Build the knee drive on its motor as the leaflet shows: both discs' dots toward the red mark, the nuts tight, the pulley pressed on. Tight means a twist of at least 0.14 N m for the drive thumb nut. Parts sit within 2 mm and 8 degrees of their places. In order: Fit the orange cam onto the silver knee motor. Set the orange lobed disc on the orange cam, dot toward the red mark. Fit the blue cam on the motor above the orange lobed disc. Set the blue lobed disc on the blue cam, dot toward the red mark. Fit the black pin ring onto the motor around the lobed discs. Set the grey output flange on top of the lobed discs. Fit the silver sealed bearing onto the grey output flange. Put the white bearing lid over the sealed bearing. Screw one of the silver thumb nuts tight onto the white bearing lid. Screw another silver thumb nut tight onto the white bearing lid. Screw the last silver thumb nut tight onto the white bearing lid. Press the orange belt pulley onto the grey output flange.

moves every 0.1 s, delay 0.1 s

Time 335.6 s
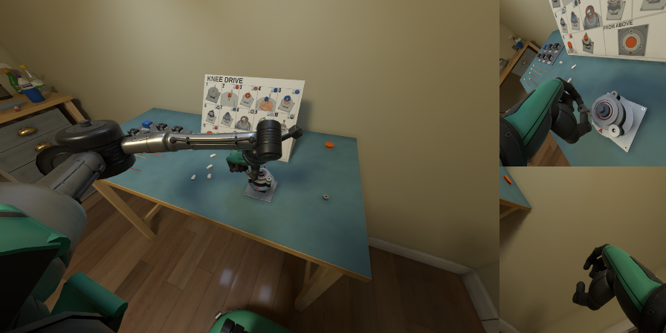C543 R638579278554571545508442581015t517526607i517568608m506543574r490540566l479539560e602540154 L493595342498600502558503419005t518467606i518440608m506455563r490458556l478459551e424545315 E522536

L500503500e500495501
L499502500e499494501
L499502500e499494501
L499503500e499495500
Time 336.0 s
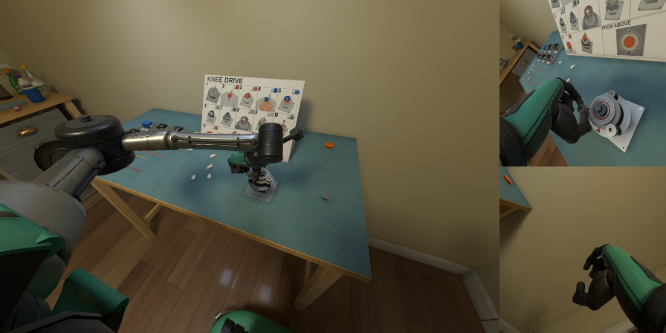C543 R638579278554571545508442581015t517526607i517568608m506543574r490540566l479539560e602540154 L493596342498600502558503419005t518467606i518441608m506455563r490458556l478459551e425542316 E522536

L500504500e499496500
L500505500e501494501
L500504501e501494501
hold
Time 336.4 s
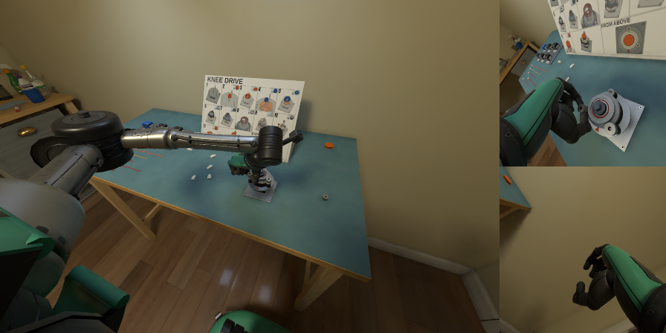C542 R638579278554571545508442581015t517526607i517568608m506543574r490540566l479539560e602540154 L493597342498600502558503419004t518467606i518441607m506455563r490458556l478459551e425540317 E522536

L499502501
hold
hold
L500502501498518499500t500495498
